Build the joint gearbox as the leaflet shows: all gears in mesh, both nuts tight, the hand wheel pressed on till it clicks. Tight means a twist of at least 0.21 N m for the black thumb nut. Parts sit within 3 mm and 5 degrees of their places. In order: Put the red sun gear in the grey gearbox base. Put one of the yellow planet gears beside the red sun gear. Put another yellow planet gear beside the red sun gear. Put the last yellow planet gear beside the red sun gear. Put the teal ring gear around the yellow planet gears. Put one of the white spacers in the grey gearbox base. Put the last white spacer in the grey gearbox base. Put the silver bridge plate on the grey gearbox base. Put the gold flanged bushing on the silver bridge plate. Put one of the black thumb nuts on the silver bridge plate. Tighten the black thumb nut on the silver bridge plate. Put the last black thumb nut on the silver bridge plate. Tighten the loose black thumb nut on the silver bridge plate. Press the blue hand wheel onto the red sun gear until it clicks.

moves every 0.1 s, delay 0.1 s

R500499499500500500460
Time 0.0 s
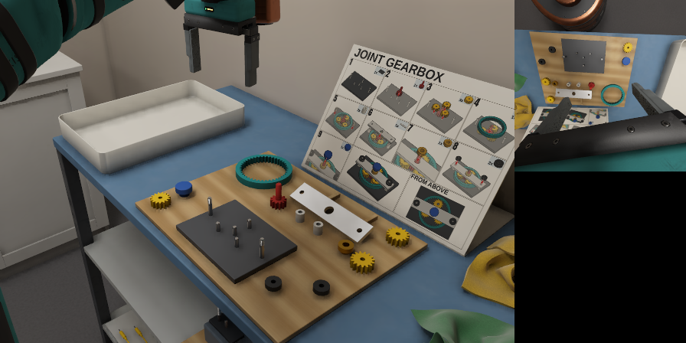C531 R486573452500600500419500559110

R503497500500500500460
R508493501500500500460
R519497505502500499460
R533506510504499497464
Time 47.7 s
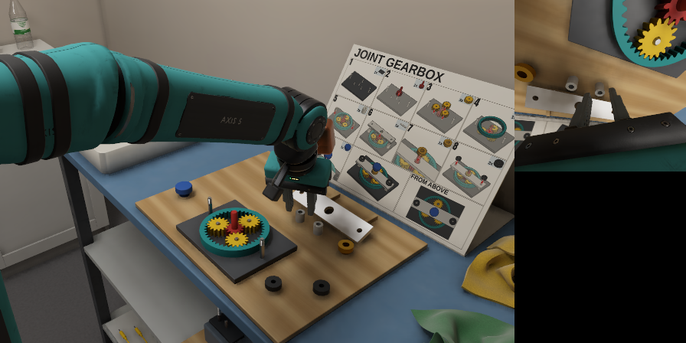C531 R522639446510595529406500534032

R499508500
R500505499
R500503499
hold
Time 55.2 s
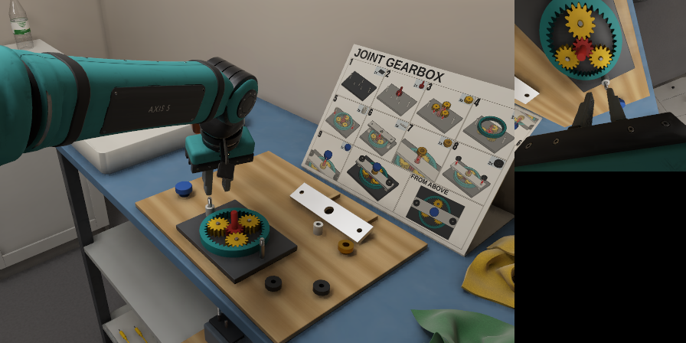C531 R484626447489595529406500466025

R558496487500520500500
R560500487499521499500
R560503487499522499500
R559507488499522499500
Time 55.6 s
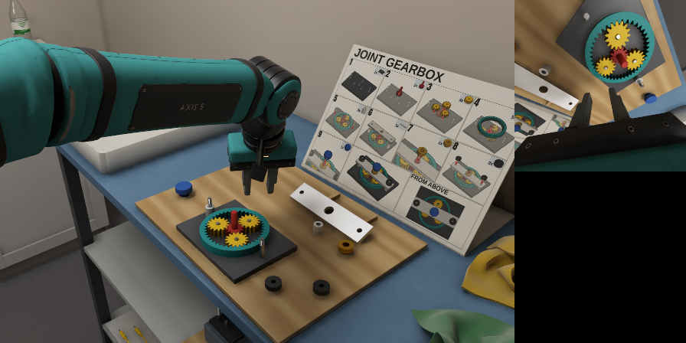C531 R504625442496595530401499490032

R557512488500521499500
R551516489500519499500
R541521490500516499500
R528520493500511499500
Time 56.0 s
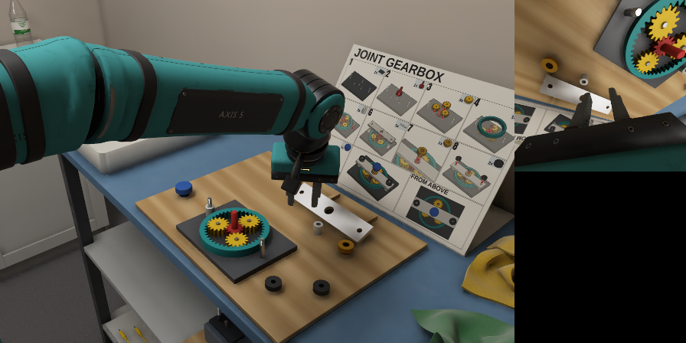C531 R524630438503595530401499515032

R515518496
R506511498
R501505499500501499500
hold
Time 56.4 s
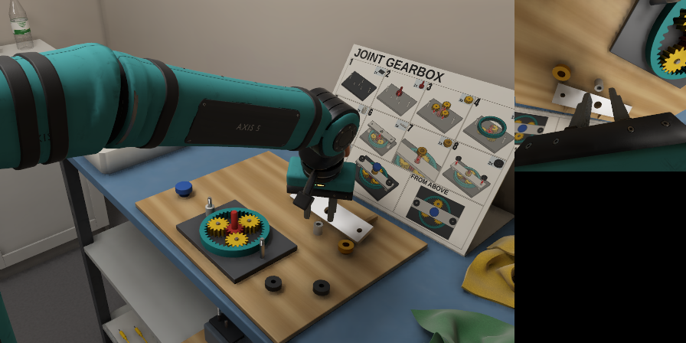C531 R529636437506595530402499522032

hold
hold
R500504500
R500508500
R499512500
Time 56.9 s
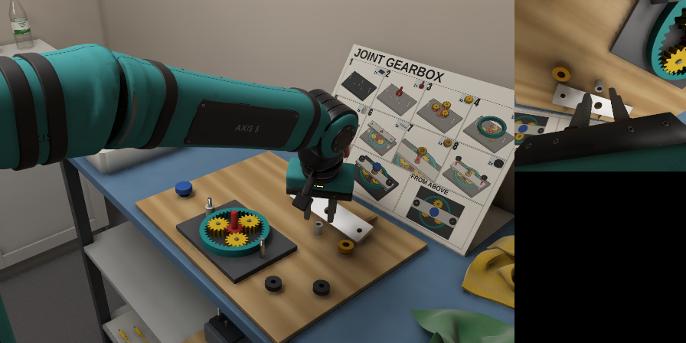C531 R529636437507595530403500522032

R499513500
R499512500
R500509500
R500506499
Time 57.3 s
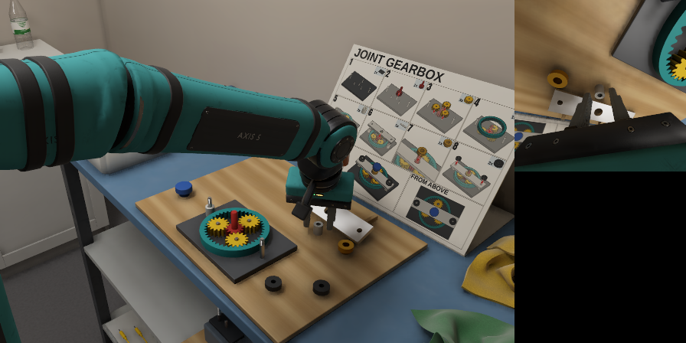C531 R529641437507595530403500522032

hold
R499501499
hold
R499499500500500500478
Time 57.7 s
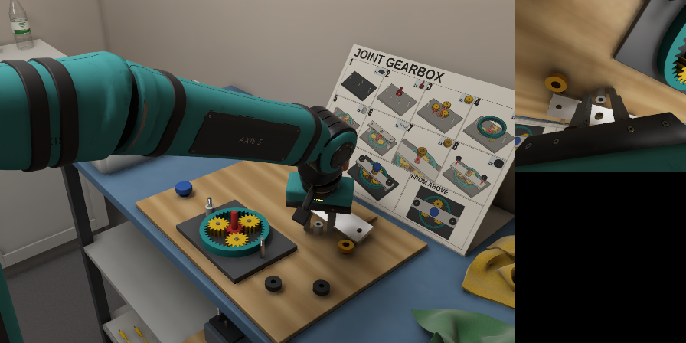C531 R530643437507595530403500522032

hold
hold
hold
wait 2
R499493499
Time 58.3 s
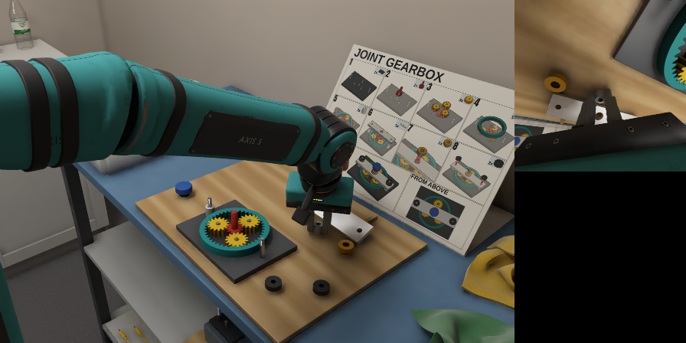C531 R530643437506595529403500522017

R499486499500499500500
R496476496500495499500
R492469494500489500500
R486467489500484500500
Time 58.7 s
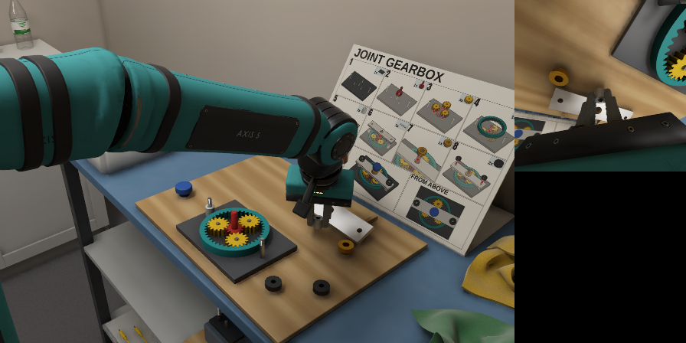C531 R529638436506595530402500519017

R480469485500481500500
R475475480500480500500
R471480478500480500500
R470486476499480501500
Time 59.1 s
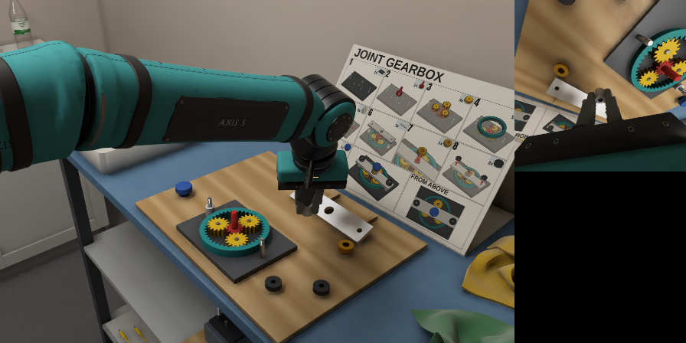C531 R522627431499595530400501496017

R469490476499479501500
R469494476500480501500
R470497476500481500500
R473501478500484500500
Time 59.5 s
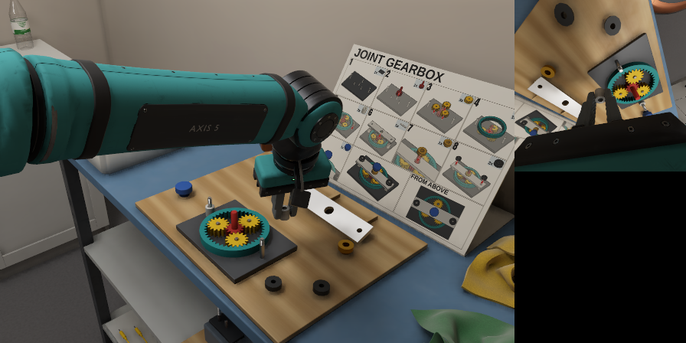C531 R511624423492595529404500471017

R477504481500487500500
R483507487500491501500
R489508492
R495506496499498500500
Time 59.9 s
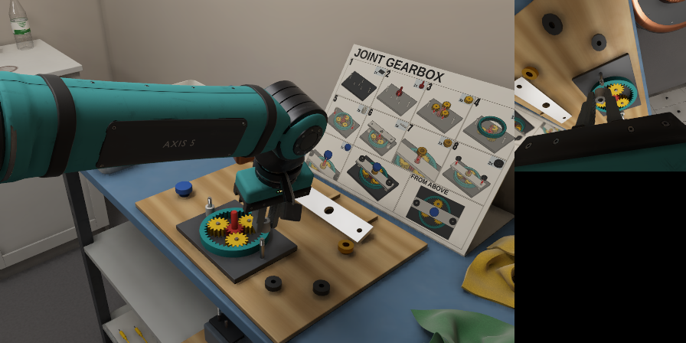C531 R503626417487595528410500457017

R498505498
hold
hold
hold
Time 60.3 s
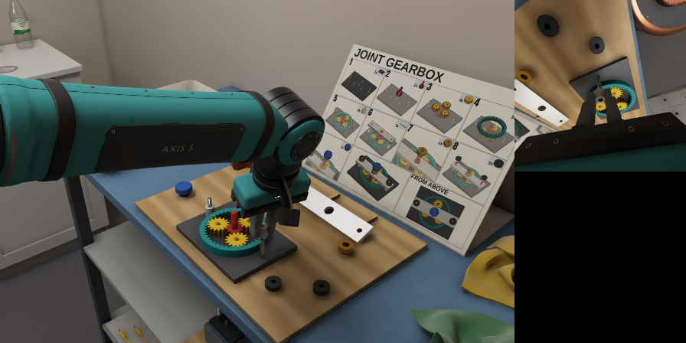C531 R502628416487596527410500456017

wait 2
R499500499
R499501499
R499502499
R500503499
R500504499
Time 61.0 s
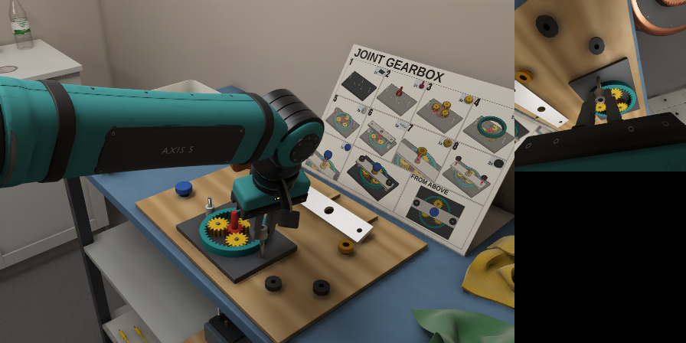C531 R502629416487596527410500456017

R500505499
R499506499
R499506499
R499506499
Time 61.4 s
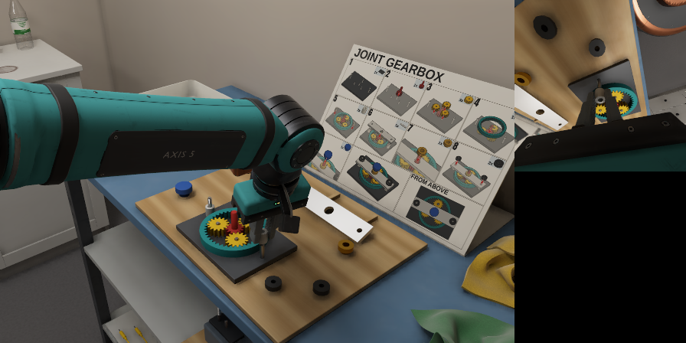C531 R502631416487596527410500456017

R499505499
R500505499
R500505500
R500506500
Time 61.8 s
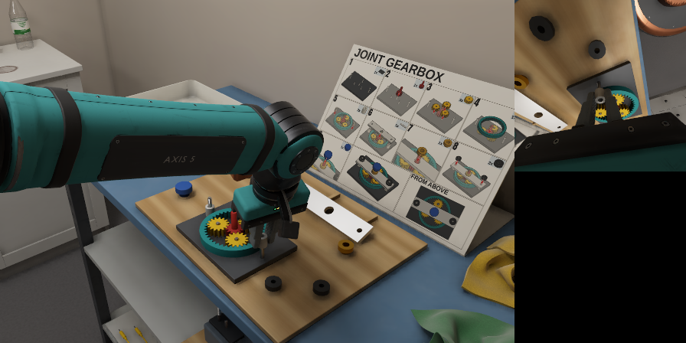C531 R502633416487596527410500456017

R499506499
R499505499
R499505499
R500505500
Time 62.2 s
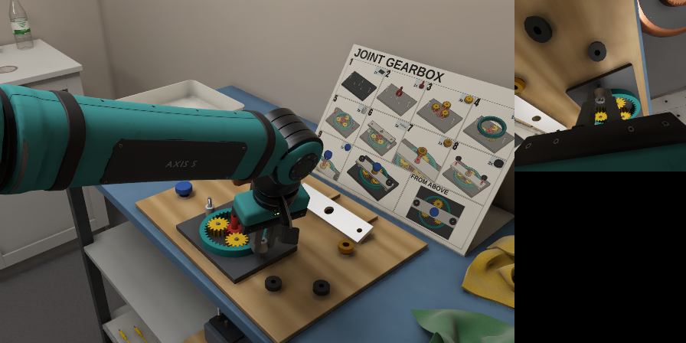C531 R502636416487596527410500456017

R500506500
R499506499
R499506499
R499505499
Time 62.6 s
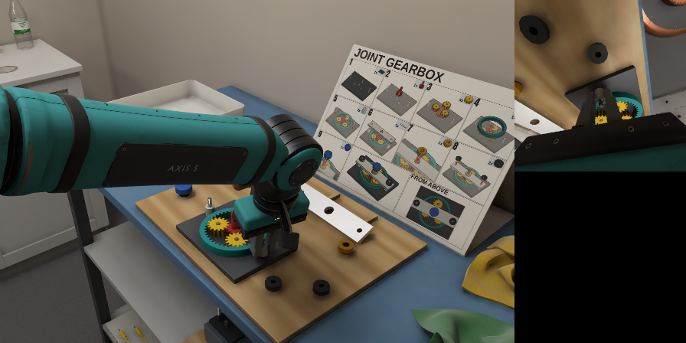C531 R502638416487596527410500456017

R500504499
R500503499
hold
hold
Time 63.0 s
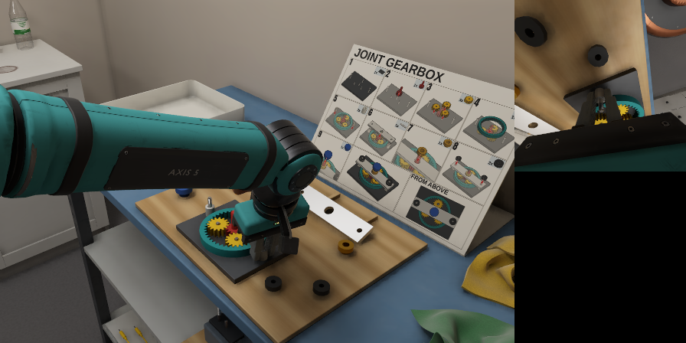C531 R502640416487595527410500456017

R499500500500500500515
R499500500500500500508
hold
hold
